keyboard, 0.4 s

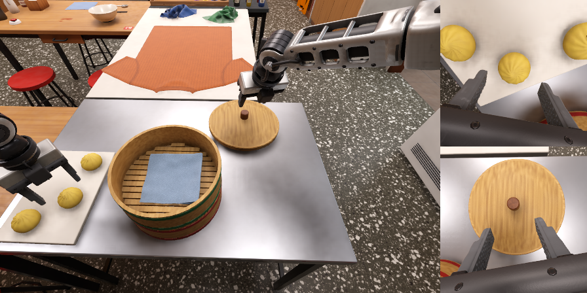R 95 384 495, -9 90 43, 98 -1 22, 60. L -397 462 255, 0 100 0, 66 0 75, 74. Base. Head 2 50. Camera 1324, 0 77 64, 100 0 0

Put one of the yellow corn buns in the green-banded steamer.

L> a1 f24
